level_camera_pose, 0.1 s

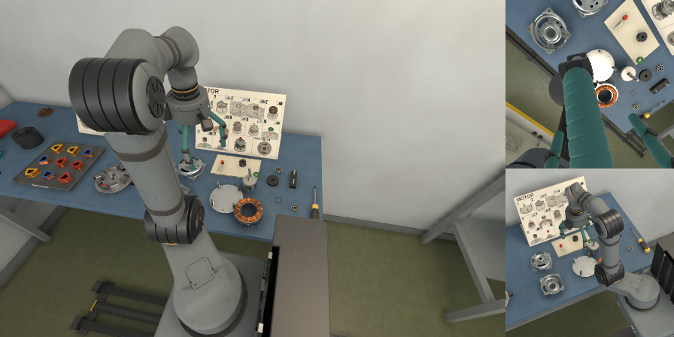R -160 498 496, 0 100 0, 18 0 98, 128. Base. Camera 816, 0 76 65, 100 0 0
R460624374500600500518500598128 B500500500

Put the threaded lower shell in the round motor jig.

hold
